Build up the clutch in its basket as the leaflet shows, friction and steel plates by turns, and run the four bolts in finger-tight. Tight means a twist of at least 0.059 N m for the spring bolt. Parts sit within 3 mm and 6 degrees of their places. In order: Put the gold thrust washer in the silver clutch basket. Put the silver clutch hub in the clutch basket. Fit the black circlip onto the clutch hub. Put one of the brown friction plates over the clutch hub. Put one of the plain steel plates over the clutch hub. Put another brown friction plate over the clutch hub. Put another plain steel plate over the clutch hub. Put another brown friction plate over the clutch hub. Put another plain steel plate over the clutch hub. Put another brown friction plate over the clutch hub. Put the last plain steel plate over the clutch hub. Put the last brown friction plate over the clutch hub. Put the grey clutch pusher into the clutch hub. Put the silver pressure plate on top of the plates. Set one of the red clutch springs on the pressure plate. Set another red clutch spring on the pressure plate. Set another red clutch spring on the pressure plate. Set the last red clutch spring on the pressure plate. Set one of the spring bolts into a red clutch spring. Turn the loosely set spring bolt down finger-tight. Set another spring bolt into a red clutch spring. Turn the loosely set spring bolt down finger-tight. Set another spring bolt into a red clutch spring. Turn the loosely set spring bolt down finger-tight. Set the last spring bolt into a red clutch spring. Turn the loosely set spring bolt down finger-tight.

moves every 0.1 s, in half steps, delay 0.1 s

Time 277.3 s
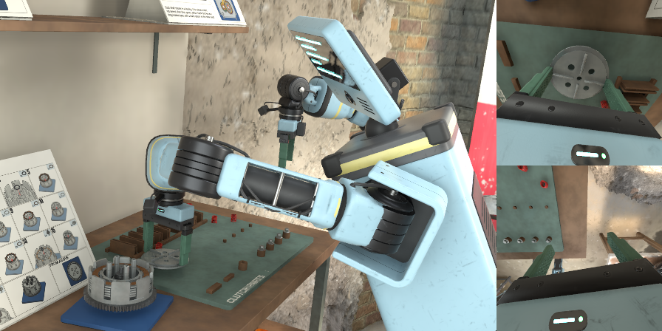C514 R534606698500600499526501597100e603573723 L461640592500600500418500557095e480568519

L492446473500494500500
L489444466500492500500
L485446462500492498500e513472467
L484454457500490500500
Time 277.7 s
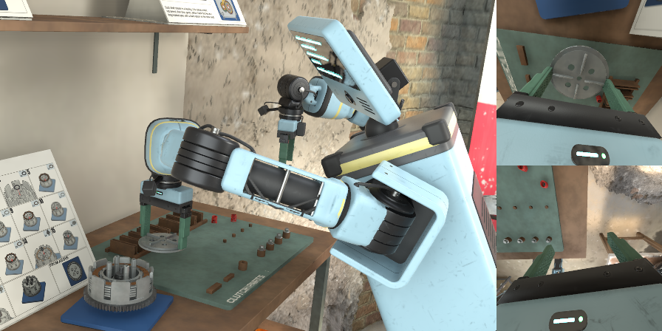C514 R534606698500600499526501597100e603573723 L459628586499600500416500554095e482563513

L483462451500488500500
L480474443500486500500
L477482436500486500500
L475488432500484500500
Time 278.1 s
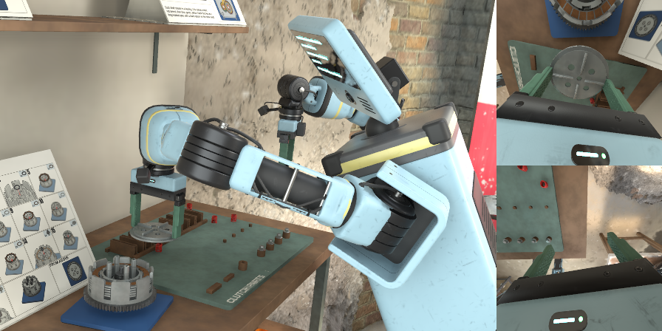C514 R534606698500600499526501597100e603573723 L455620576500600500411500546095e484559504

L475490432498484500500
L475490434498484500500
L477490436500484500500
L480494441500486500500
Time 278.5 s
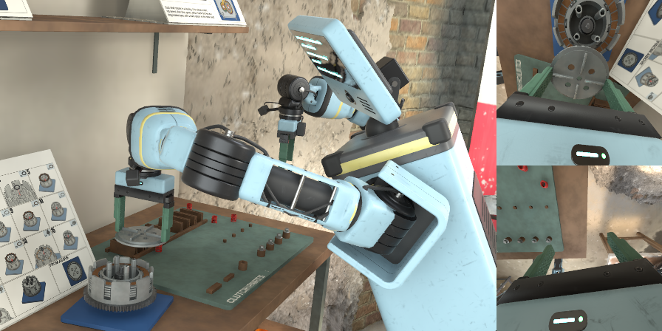C514 R534606697500600499526501597100e603573723 L450617561500600500407500536095e487561494

L483498449500490500500
L484502455500492500500e512500475
L485504462498492500500
L488506470
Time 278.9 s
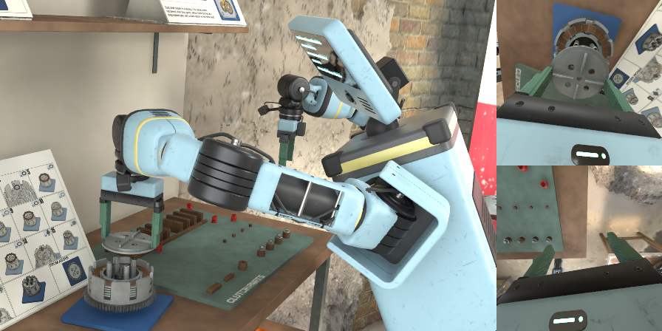C514 R534606697500600499526501597100e603573723 L446617550500600500404500527095e490562486

L491510475500496500500
L494512483
L499514494
L500510500
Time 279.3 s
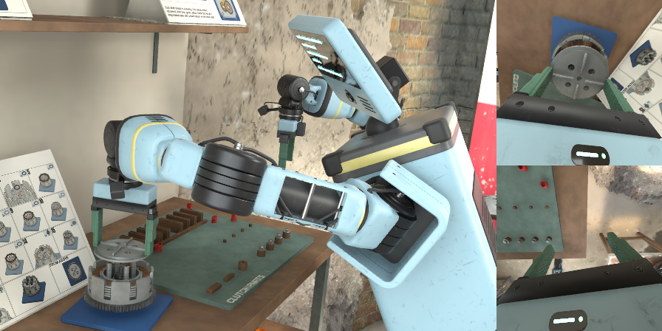C514 R534606697500600500526501597100e603573723 L444619544500600500403500524095e492563483

L500506500
hold
hold
hold
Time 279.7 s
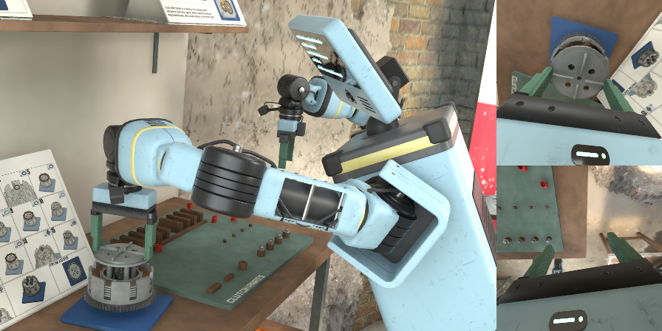C514 R534606698500600500526501597100e603573723 L444621544500600500403500524095e491564483

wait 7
L500502500
hold
L500504500
L500506500
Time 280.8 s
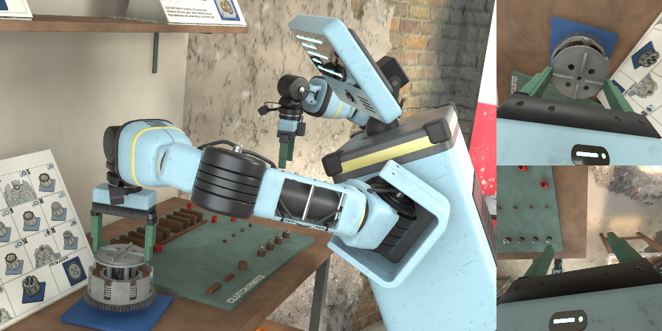C514 R534606698500600500526501597100e603573723 L444621544500600500403500524095e491564483

L500506500
L500504500
L500504500
hold
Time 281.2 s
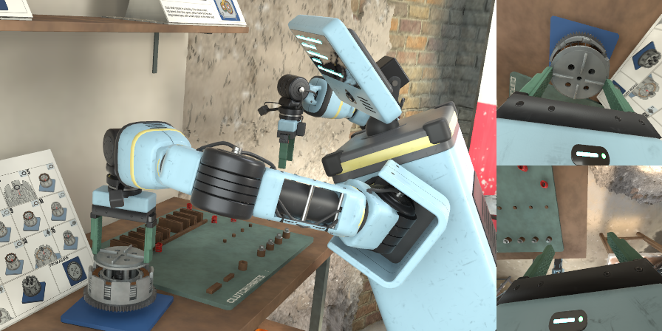C514 R534606697500600500526501597100e603573723 L444622544500600500403500524095e491564483

hold
L500500500
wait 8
L502500500
hold
L500502500
L500504500
L500506500
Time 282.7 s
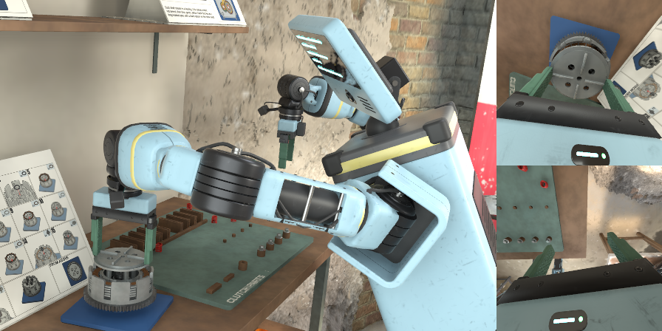C514 R534606698500600500526501597100e603573723 L444623544500600500403500524095e491565483

hold
L500502500
L500502500
hold
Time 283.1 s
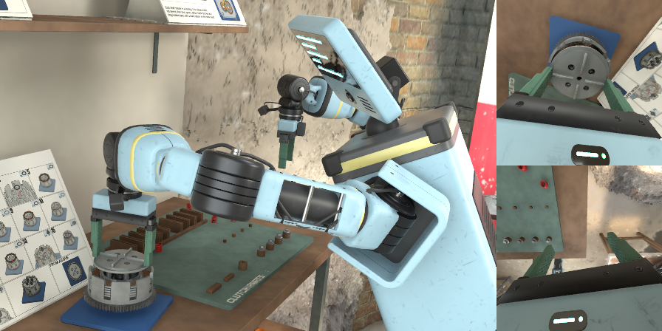C514 R534606698500600500526501597100e603573723 L444624544500600500403500524095e491565483

hold
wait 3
L502502500
hold
L500506500
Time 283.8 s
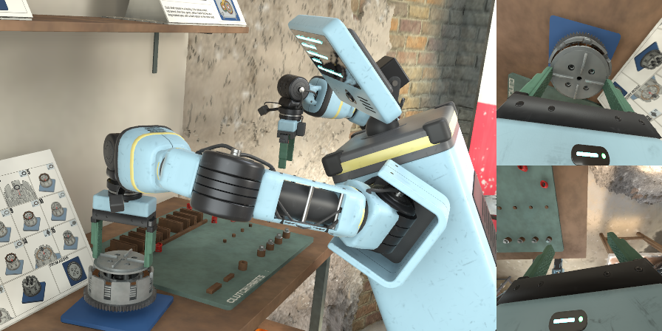C514 R534606698500600500526501597100e603573723 L444624544500600500403500524095e491565483

L500508500
L500508500
L500508500
L500508500
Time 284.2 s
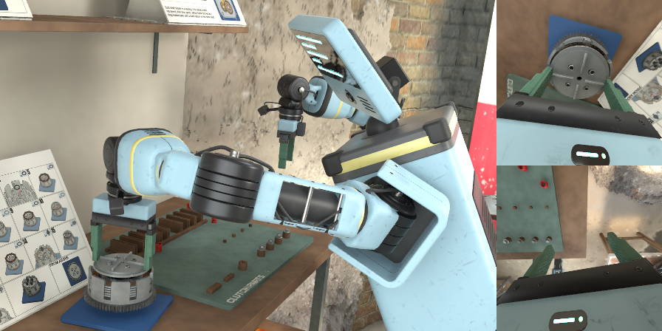C514 R534606698500600500526501597100e603573723 L444626544500600500403500524095e491566483

L500508500
L500506500
L500504500
hold
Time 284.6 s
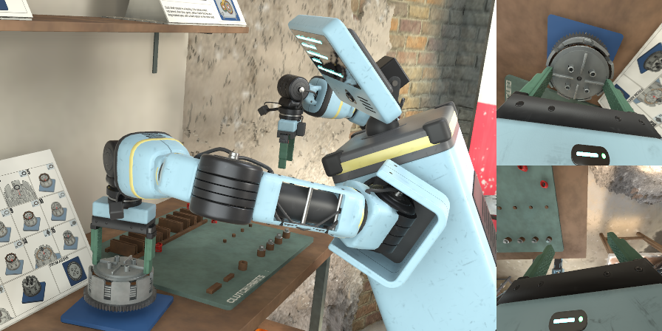C514 R534606698500600500526501597100e603573723 L444628544500600500403500524095e491567483

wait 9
L500500500
L500502500
hold
hold
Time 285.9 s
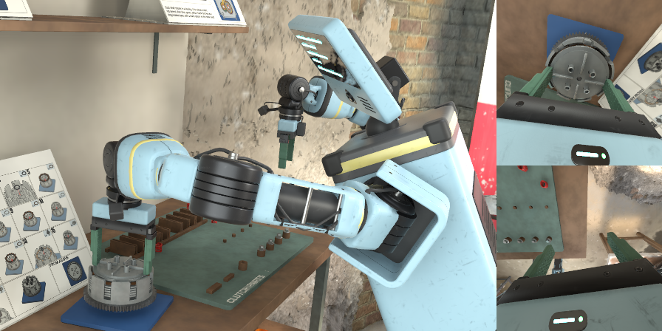C514 R534606698500600500526501597100e603573723 L444628544500600500403500524095e491567483

hold
L500500500500500500514
L500500500500500500509
hold
hold
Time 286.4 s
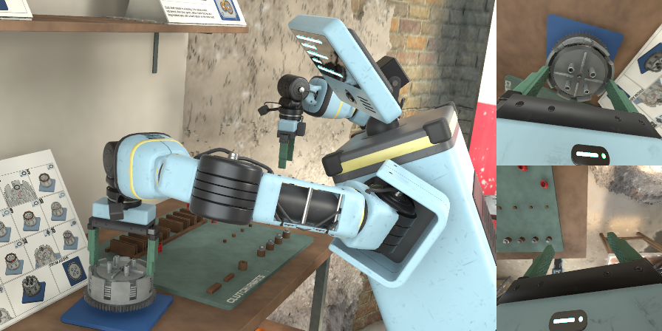C514 R534606698500600500526501597100e603573723 L444628544500600500403500524104e491567483

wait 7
L500498500
L500492500
L500484500
L502478502500500500494
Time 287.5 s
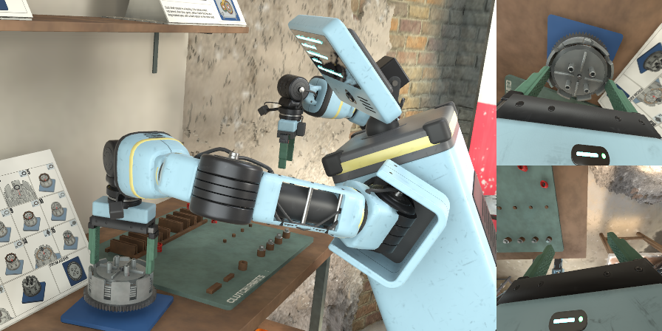C514 R534606698500600500526501597100e603573723 L444627544500600500403500524104e491567483

L503472508500504500500
L504470517500508500487
L504478527500518500500
L507488535500526500480
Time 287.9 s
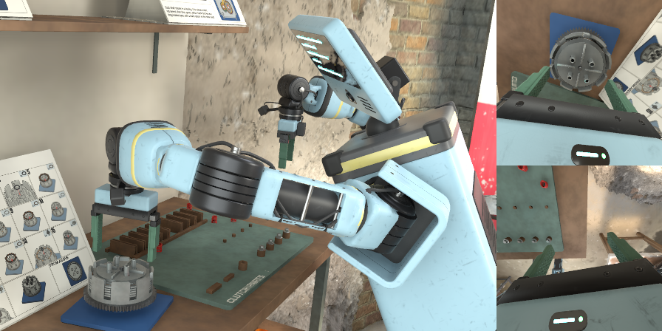C514 R534606697500600500526500597100e603573723 L445621546500600500404500529104e491565484

L506494541500532500500
L506498545500534500488e487488533
L507500548500534500500
L507498548500534500493
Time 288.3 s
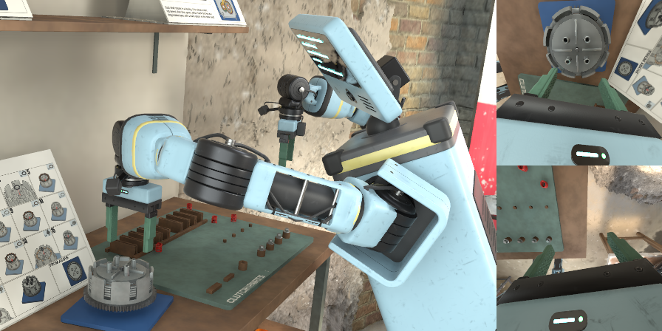C514 R534606697500600500526500597100e603572723 L446620554500600500412500548079e488563490

L508500546500534500500
L508498546500534500493
L508498546500536500500
L507498548500536500494
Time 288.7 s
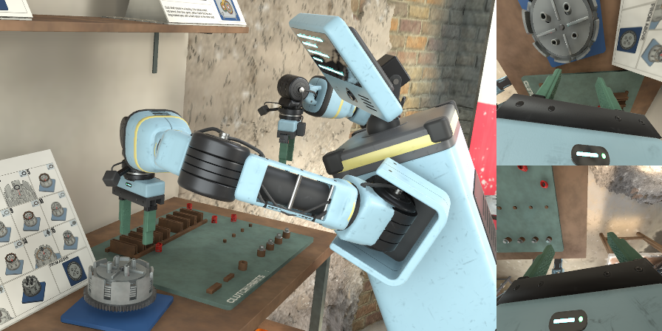C514 R534606697500600500526500597100e603572723 L448620566500600500430500571065e485562497

L507498548500534500500
L508498546500534500495
L505502547502536500500
L505504549502536500496
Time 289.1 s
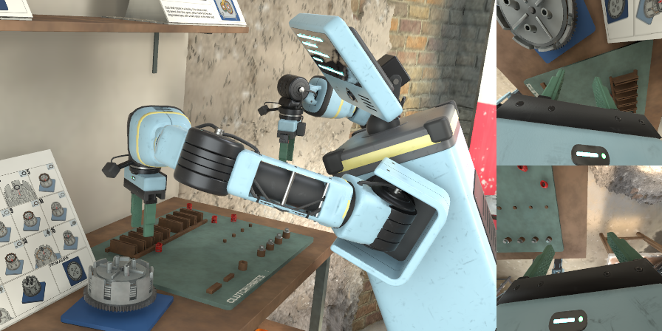C514 R534606698500600500526500597100e603572723 L449619576500600500451500587054e483562506

L507508551500534500500
L507510553500534500495
L506512555500534500500
L506512555500534502495
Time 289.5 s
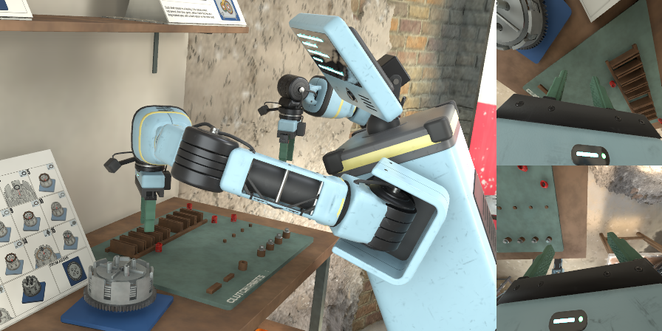C514 R534606698500600500526500597100e603572723 L451621587500600500476500597045e481564515

L507514553500534502500e499502548
L507514553502536500495
L507512553502536500500
L504508555500534500496
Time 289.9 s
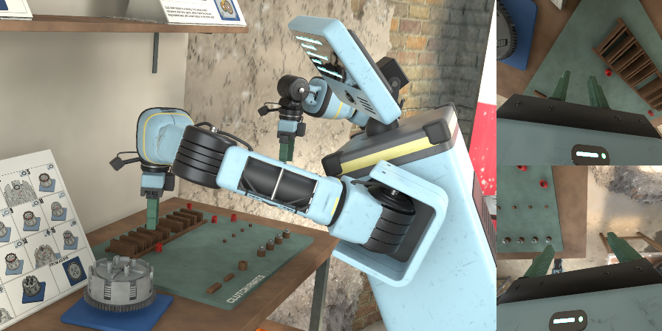C514 R534606698500600500526500597100e603573723 L452624599500600500502500600035e480565526

L507514553500534500500
L507514553500534500500
L505516549500532500500
L504520543500528500500
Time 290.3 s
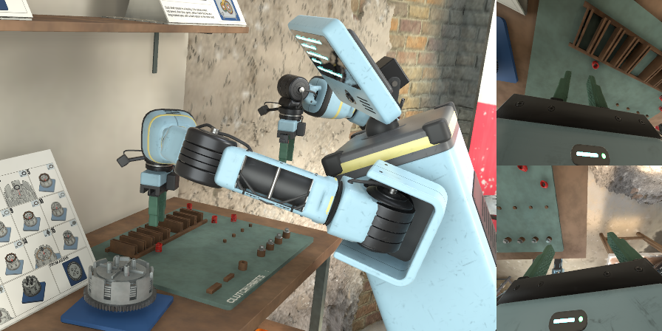C514 R534606698500600500526500597100e603573723 L453627611500600500528500596031e481568538

L503526533502520500500
L505530525502514500500
L503532519500510502500
L504532515500508502500
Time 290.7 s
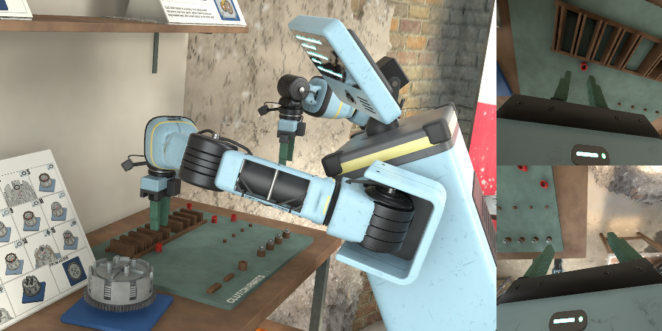C514 R534606697500600500526500597100e603573723 L454633617500600500541500591031e482572545

L501526510
L499516506500502500500
hold
L502502502
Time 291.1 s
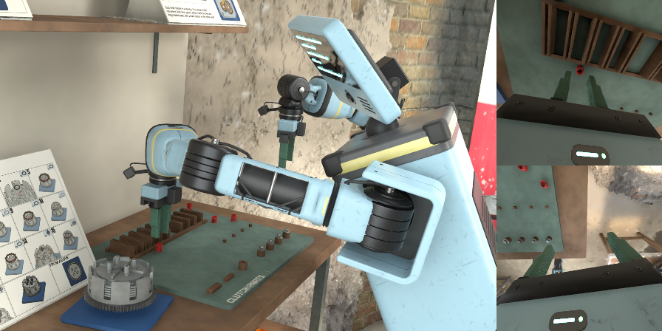C514 R534606697500600500526500597100e603573723 L454638619500600500544500590031e482575548

hold
L500500500
hold
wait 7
L500504500500500500496
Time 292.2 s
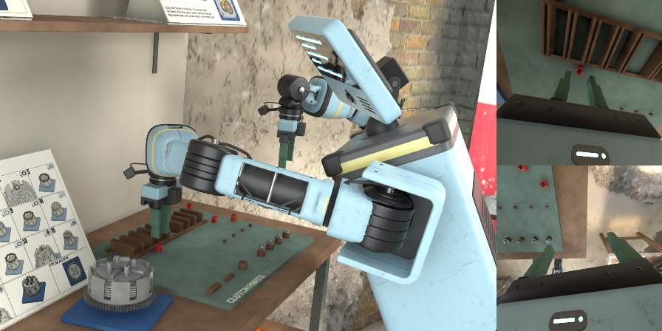C514 R534606698500600500526501597100e603573723 L454638619500600500544500590031e482575548

L500510500500500500494
L500516500
L502520500
L502520500
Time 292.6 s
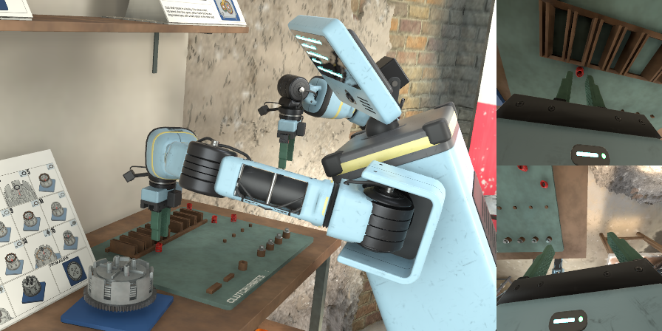C514 R534606698500600500526501597100e603573723 L454639619500600500544500590025e482576548

L500520500
L498518500
L500516500
L500512500
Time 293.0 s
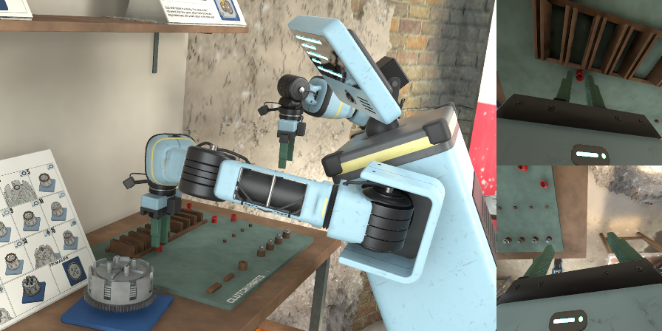C514 R534606698500600500526501597100e603573723 L454644619500600500544500590025e482578548

L500508500
L500504500
L500502500
hold
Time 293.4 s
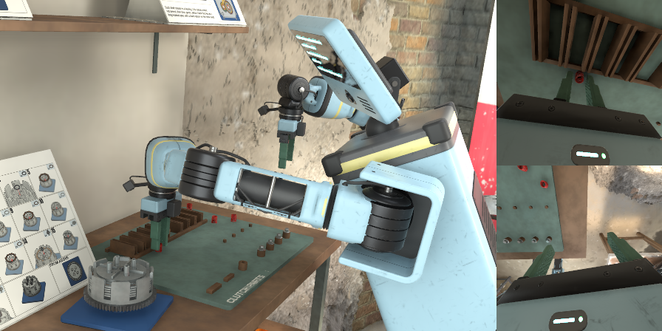C514 R534606698500600500526501597100e603573723 L455646619500600500544500590025e482579548

hold
hold
L500500500500500500476
hold
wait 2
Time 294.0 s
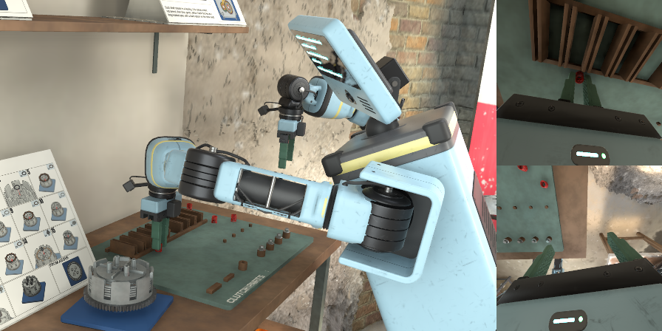C514 R534606698500600500526501597100e603573723 L454646619500600500544500590016e482579548

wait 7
L500498500
L500494500
L500486500
L500480500
L500472500
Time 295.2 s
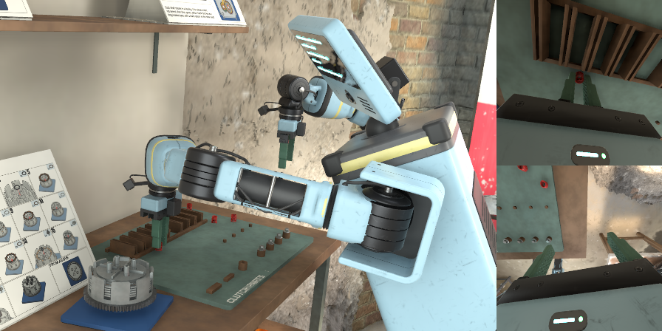C514 R534606698500600500526501597100e603573723 L454644619500600500544500590015e482579548

L498464498
L499458492
L498454484500498498500
L494452469500496500500
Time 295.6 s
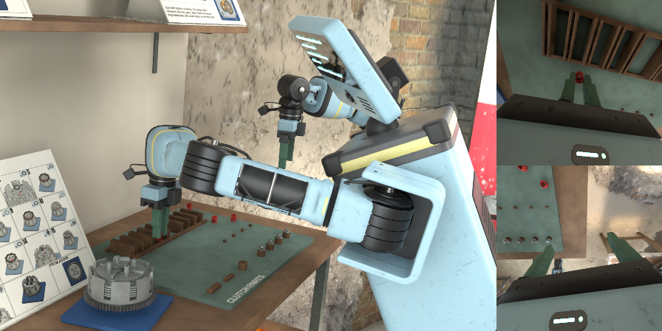C514 R534606698500600499526501597100e603573723 L454637619500600500544500590015e482575547

L491454452500494500500
L488454440500492500500e494466443
L487456434500492498500
L485458431500492498500
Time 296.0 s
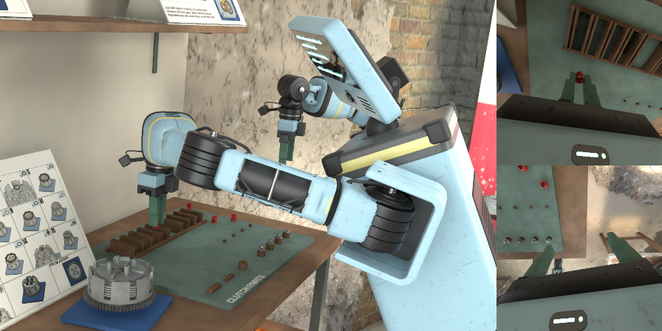C514 R534606698500600499526501597100e603573723 L453627609500600500540500591015e481569538

L485464431498492500500
L488470430500492500500
L488478426500492500500
L489486424500494500500
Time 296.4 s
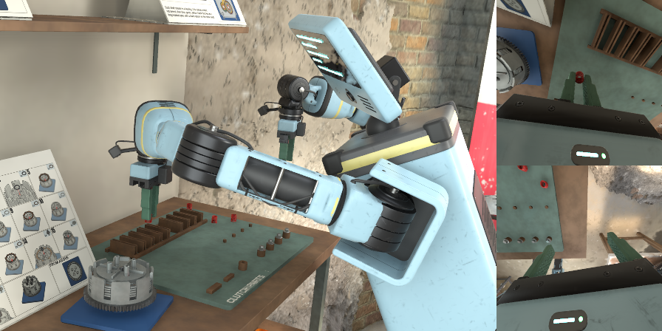C514 R534606698500600499526501597100e603572723 L450619594500600500535500594015e480564523

L489490424498494500500
L487492423498494500500
L487494423500494500500
L487494423500494500500e515496439
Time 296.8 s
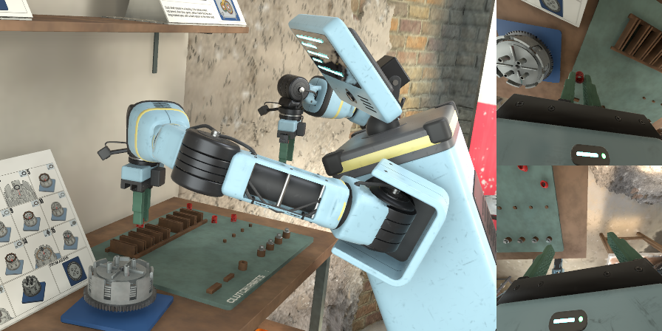C514 R534606697500600499526501597100e603572723 L447616580500600500531500595015e482564509

L489492424500494500500
L488492426
L488496430498496498500
L488500442
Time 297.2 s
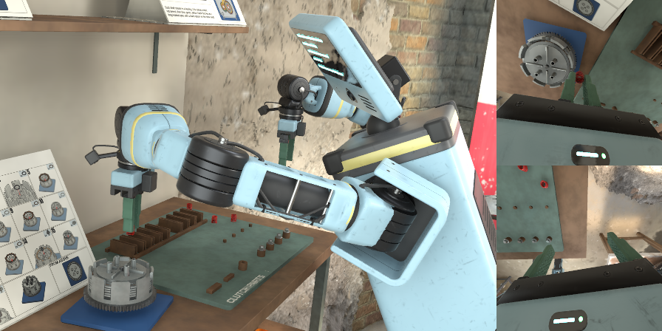C514 R534606697500600499526501597100e603572723 L444615561499600500527500596015e485564495

L488506454500498500500
L488512468
L491516479
L494518487
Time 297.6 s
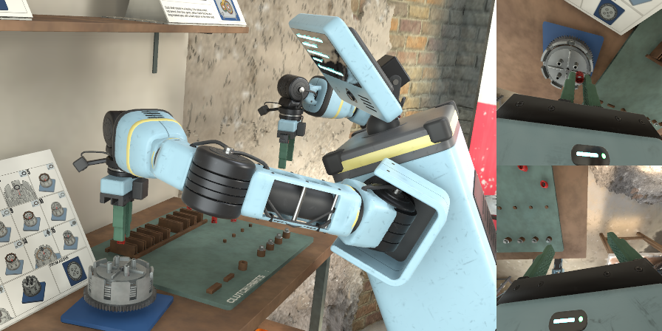C514 R534606697500600499526501597100e603572723 L442616550500600500525500597015e488566489

L497516493
L500510498
L500506500
hold
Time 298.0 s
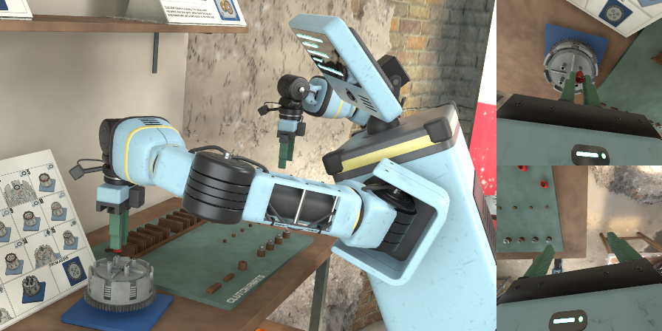C514 R534606698500600499526501597100e603572723 L441619549500600500525500597015e488568487

hold
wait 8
L500502500
hold
L500504502
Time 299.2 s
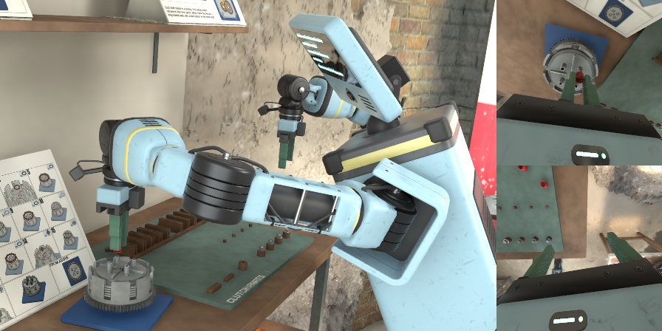C514 R534606698500600500526501597100e603572723 L441619549500600500525500597015e488568488

L500506502
L500506502
L500506500
L500506500
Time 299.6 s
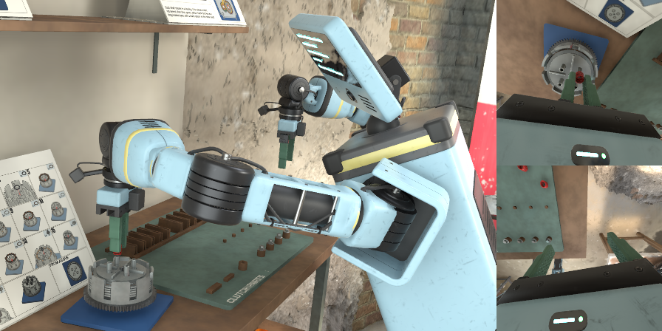C514 R534606698500600500526501597100e603572723 L441620549500600500525500597015e488568488

hold
L498502500
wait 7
L502500500
L502502500
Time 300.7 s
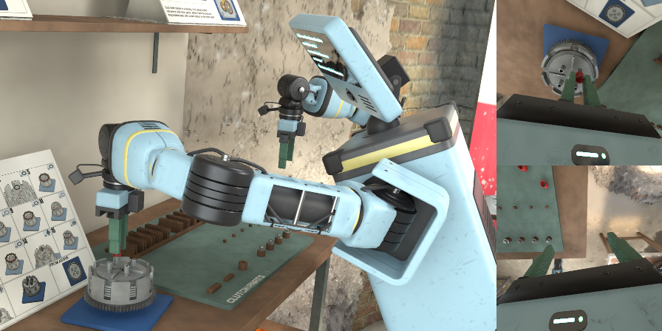C514 R534606698500600500526501597100e603572723 L441621549500600500525500597015e487569488

hold
L500504500
L500504500
L500506500
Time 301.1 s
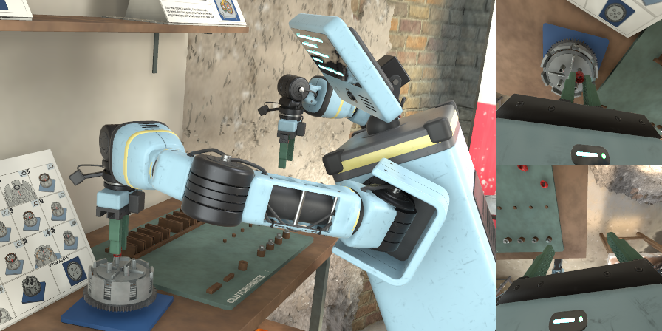C514 R534606698500600500526501597100e603572723 L441621549500600500525500597015e487569488

hold
L500504498
hold
hold
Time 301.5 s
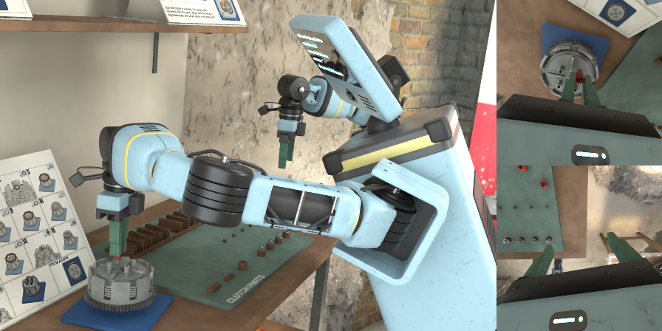C514 R534606698500600499526501597100e603572723 L441623549500600500525500597015e487569487

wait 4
L500502500
L500504500
L500508500
L500510500
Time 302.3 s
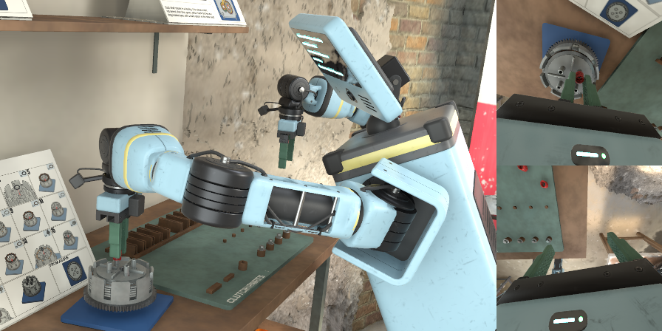C514 R534606698500600500526501597100e603572723 L441623549500600500525500597015e487569487

L500512500
L500512500
L500510500
L500506500
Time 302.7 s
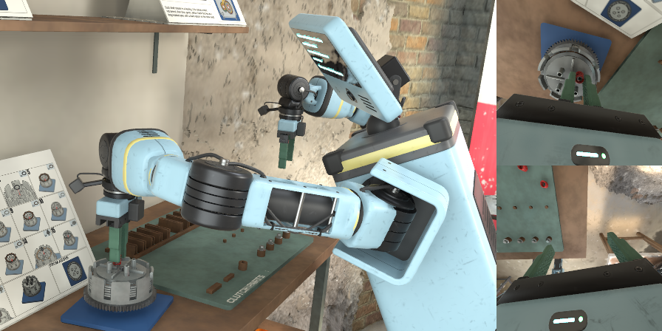C514 R534606698500600500526501597100e603572723 L441626549500600500525500597015e487570487

hold
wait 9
L500502500
L500502500500498500514
L500502500500498500510
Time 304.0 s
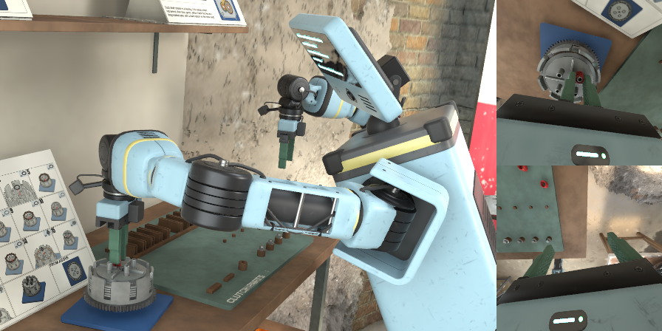C514 R534606698500600500526501597100e603572723 L441626549500600500525500597015e487571487

L500500500500500500500
hold
L500500500
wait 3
L500498500
L500494500
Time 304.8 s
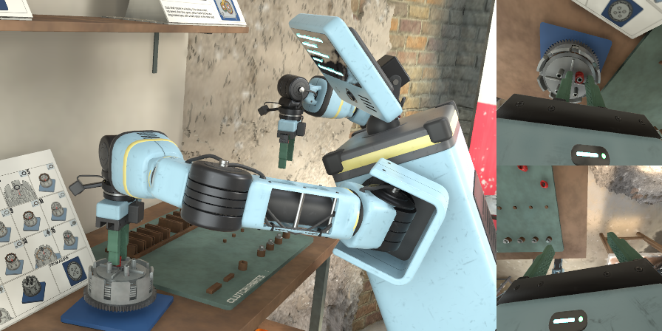C514 R534606698500600500526501597100e603572723 L441627549500600500524500597025e487571487

L500486500e502488502
L500480500
L500476500
L500474502
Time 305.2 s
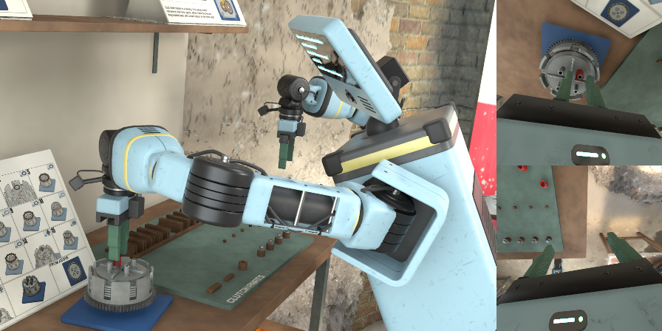C514 R534606698500600500526500597100e603573723 L441623549500600500524500597025e488569487

L500478500
L500484500
L500492500
hold
